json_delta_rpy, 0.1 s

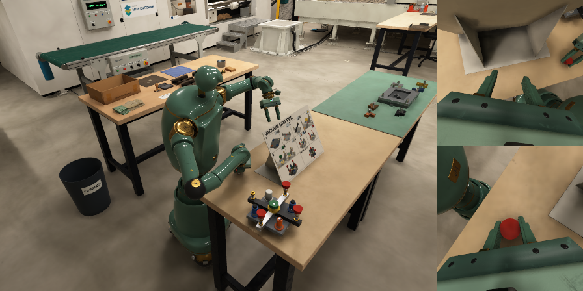R 344 -116 22, -19 48 -86, 92 39 1, 35. L 457 191 196, 37 -43 -82, -75 -66 0, 52. Base. Camera 710 -1238 953, -33 77 -55, 93 37 -5

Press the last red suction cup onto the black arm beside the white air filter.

{"right": {"position": {"x": 0.3, "y": 0.5, "z": 0.3}, "grip": 0.23}}
